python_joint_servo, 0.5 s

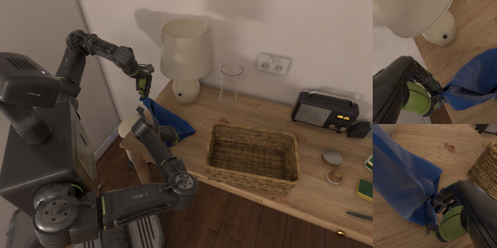R joints 73 2 -92 104 -143 86 -73, 391 149 47, -6 24 -97, 100 4 -5, 26, tips 15 27 125, 21 67 125, 4 67 126, -13 68 122, -27 69 109. L joints 126 68 -105 132 88 -102 104, 359 288 228, -14 -14 -98, -70 -68 20, 0, tips 15 -32 124, 21 -48 125, 5 -47 125, -13 -47 122, -28 -49 109. Torso joints 331. Camera 263 -506 863, 23 64 -73, 93 -36 -3
right.servo_j([1.281, 0.027, -1.612, 1.823, -2.495, 1.507, -1.280])
right.gripper.move(0.026)
right.move_thumb(0.015, 0.027, 0.125)
right.move_index(0.021, 0.067, 0.125)
right.move_middle(0.004, 0.067, 0.126)
right.move_ring(-0.013, 0.068, 0.122)
right.move_little(-0.027, 0.069, 0.109)
left.servo_j([2.206, 1.179, -1.832, 2.301, 1.532, -1.783, 1.817])
left.gripper.move(0.000)
left.move_thumb(0.015, -0.032, 0.124)
left.move_index(0.021, -0.048, 0.125)
left.move_middle(0.005, -0.047, 0.125)
left.move_ring(-0.013, -0.047, 0.122)
left.move_little(-0.028, -0.049, 0.109)
torso.move(0.331)

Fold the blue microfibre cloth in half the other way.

right.servo_j([1.284, 0.018, -1.611, 1.809, -2.492, 1.503, -1.286])
right.gripper.move(0.009)
right.move_thumb(0.015, 0.036, 0.125)
right.move_index(0.021, 0.060, 0.125)
right.move_middle(0.004, 0.057, 0.126)
right.move_ring(-0.013, 0.057, 0.122)
right.move_little(-0.028, 0.061, 0.109)
left.servo_j([2.206, 1.179, -1.831, 2.300, 1.533, -1.783, 1.816])
left.move_thumb(0.020, -0.073, 0.104)
left.move_index(0.018, -0.025, 0.112)
left.move_middle(0.005, -0.035, 0.119)
left.move_little(-0.028, -0.050, 0.109)
